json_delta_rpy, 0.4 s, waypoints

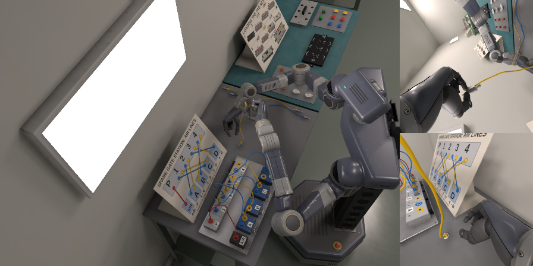R 556 -134 61, -16 56 -81, 94 34 5, 8, tips 15 30 124, 16 64 126, 7 43 74, -10 40 66, -21 39 59. L 479 -64 394, 80 -56 -21, 55 83 -9, 0, tips 17 -36 107, 19 -54 108, 7 -45 63, -10 -43 55, -22 -42 51. Base. Camera 416 885 1633, 16 -53 -83, -98 -14 -11

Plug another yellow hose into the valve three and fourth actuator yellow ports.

{"right": {"position": {"x": -30.4, "y": 10.8, "z": -24.0}, "rotation": {"roll": 12.5, "pitch": -20.1, "yaw": 12.7}, "thumb": {"thumb_x": -0.3, "thumb_y": -0.2, "thumb_z": -0.6}, "index": {"index_x": -0.1, "index_y": 0.1, "index_z": 0.0}, "middle": {"middle_x": 0.0, "middle_y": 0.0, "middle_z": 0.1}, "ring": {"ring_x": -0.1, "ring_y": 0.8, "ring_z": -0.8}, "little": {"little_x": 0.6, "little_y": -0.1, "little_z": -0.7}}, "left": {"position": {"x": -0.1, "y": -0.2, "z": 0.0}, "thumb": {"thumb_x": 1.6, "thumb_y": -8.0, "thumb_z": -4.0}, "index": {"index_x": 1.2, "index_y": 7.3, "index_z": -4.1}, "middle": {"middle_x": 0.0, "middle_y": 0.7, "middle_z": 0.6}, "ring": {"ring_x": -0.1, "ring_y": 0.3, "ring_z": 0.0}, "little": {"little_x": 0.6, "little_y": 0.4, "little_z": 0.3}}}
